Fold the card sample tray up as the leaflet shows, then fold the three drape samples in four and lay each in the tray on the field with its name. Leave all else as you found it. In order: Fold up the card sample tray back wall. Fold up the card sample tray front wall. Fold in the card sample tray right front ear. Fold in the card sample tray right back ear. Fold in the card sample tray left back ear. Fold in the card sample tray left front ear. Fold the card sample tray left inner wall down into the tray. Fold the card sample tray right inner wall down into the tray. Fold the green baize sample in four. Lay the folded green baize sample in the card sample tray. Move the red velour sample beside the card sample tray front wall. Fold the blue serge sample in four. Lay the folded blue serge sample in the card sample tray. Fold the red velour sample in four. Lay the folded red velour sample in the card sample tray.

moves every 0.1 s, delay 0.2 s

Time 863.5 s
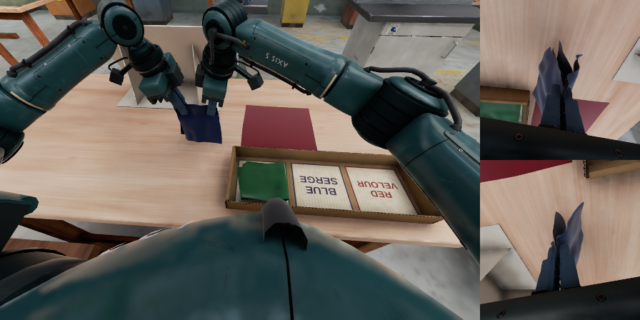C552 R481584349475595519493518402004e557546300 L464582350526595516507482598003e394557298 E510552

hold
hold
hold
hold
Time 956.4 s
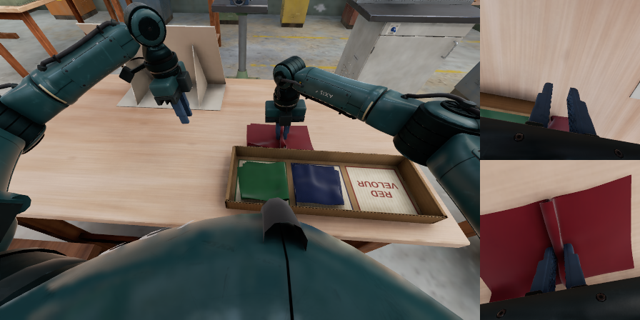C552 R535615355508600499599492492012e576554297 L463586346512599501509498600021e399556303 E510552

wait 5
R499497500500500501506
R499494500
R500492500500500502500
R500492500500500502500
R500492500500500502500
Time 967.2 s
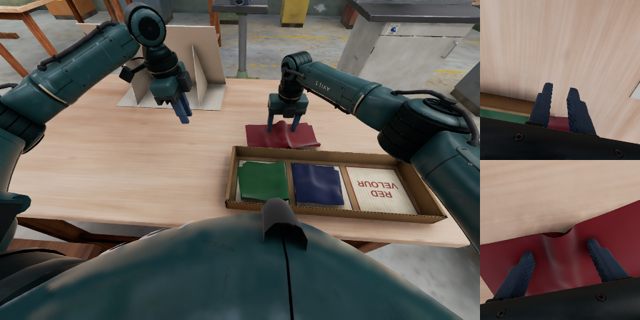C552 R536615365499600500600501500072e570553298 L463586346512599501509498600021e399556303 E510552

hold
hold
hold
R500503500500499500524
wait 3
R501504500
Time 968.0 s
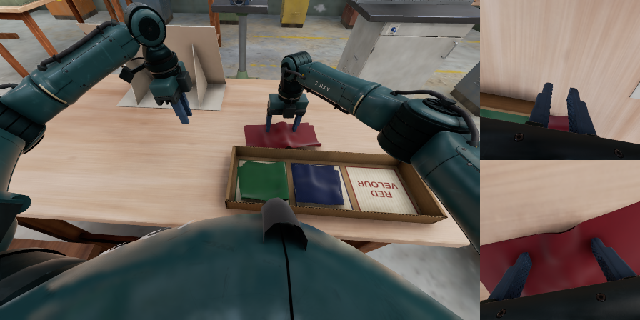C552 R536615365499600500600501501086e570554298 L463586346512599501509498600021e399556303 E510552

hold
hold
hold
hold
R501503500
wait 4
R501504500
hold
hold
hold
R500493500
R500487499
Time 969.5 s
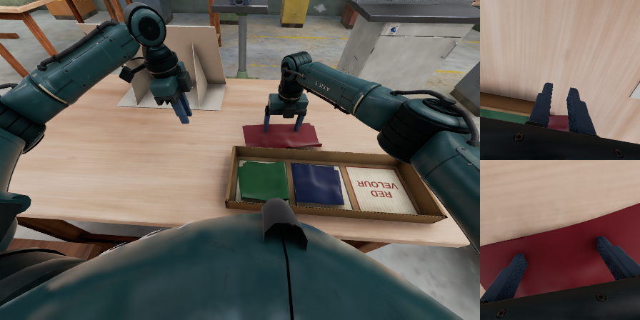C552 R536615365499600501600501501095e570554298 L463586346512599501509498600021e399556303 E510552

R500489499
hold
hold
hold
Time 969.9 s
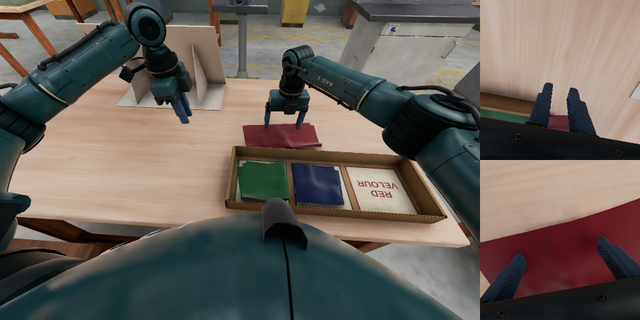C552 R536612365500600500600500501096e571552298 L463586346512599501509498600021e399556303 E510552

R500498487499500500495
R499495473499499500500
R500495466500498500495
R498496468500498500500
R498501474499499500495
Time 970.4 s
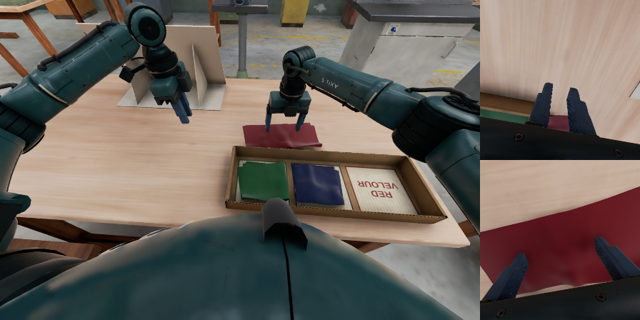C552 R536611360500600500600500502091e577552297 L463586346513599501509498600021e399556303 E510552

R499506482
R500506491499500500495
R501502497
R500500500500500500495
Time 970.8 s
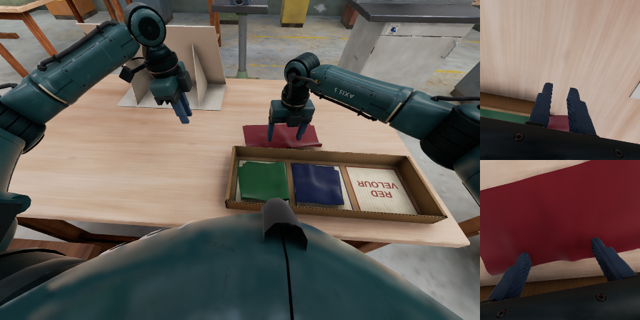C552 R535611349500600500600500504082e586553294 L463586346513599501509498600021e399556303 E510552

hold
R500500500500500500495
R500500500
R500502499
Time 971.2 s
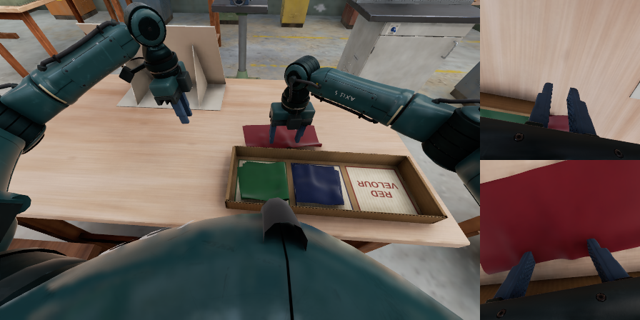C552 R535611348500600500600500504072e586554293 L463586346512599501509498600021e399556303 E510552

R499505499
R499506499500499500500
R499505499
R500505499
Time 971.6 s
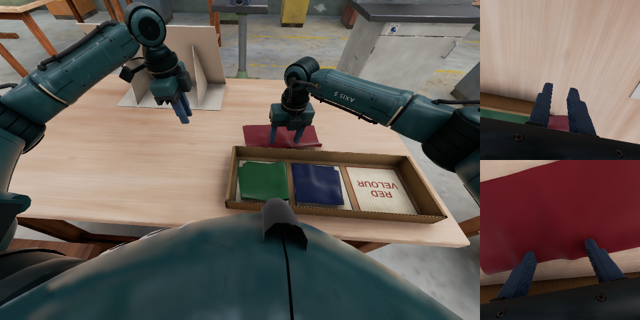C552 R535612348500600500600500504067e586554293 L463586346512599501509498600021e399556303 E510552

R500505498501500501500
R500504499
hold
hold
